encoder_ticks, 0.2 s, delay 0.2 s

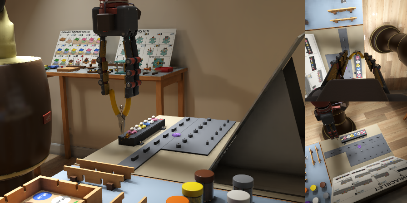R joints 30 10 37 95 1 38 82, 482 -262 151, 0 0 -100, -92 38 0, 58. Torso joints 255. Camera 636 -1063 287, -9 97 -21, 100 9 -2
2393,2161,2467,3129,2054,2480,2977,58,255

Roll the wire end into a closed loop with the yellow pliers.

2394,2166,2471,3129,2053,2475,2974,58,255
